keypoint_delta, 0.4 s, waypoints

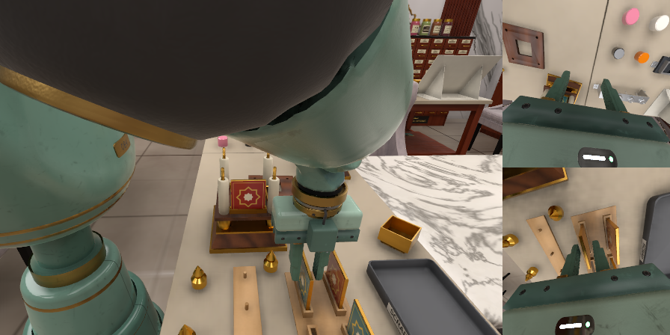R 89 325 307, -1 100 0, 100 1 6, 24. L 35 185 859, 0 100 0, 0 0 100, 59. Base. Camera 386, 1 44 90, 100 -2 0

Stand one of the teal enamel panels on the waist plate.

R500500500511500501489500499 L500500500499499500499499500 B500500500
